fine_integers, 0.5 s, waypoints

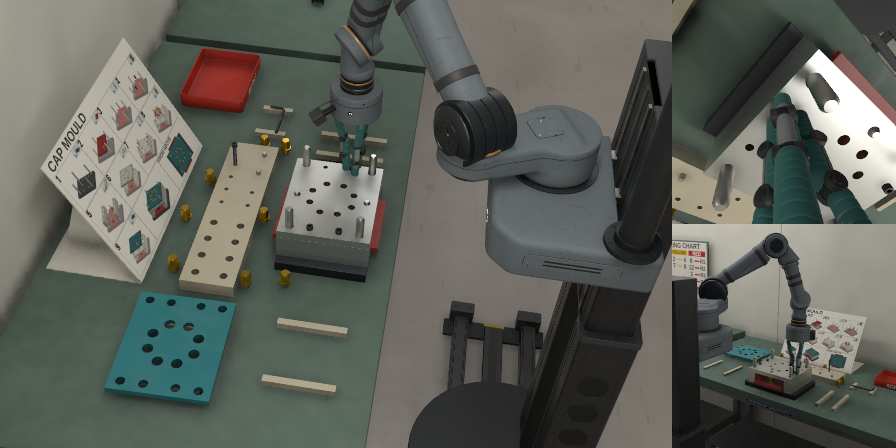R 415 -191 102, -2 0 -100, -100 10 2, 13. Base. Camera 275 1214 1304, 9 -71 -70, -99 -16 4
41514,-19097,10205,21033,-23197,-187,1252,0,0,0

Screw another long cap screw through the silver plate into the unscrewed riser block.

41592,-19156,10308,6137,-30683,-6,1131,1,-12,-2
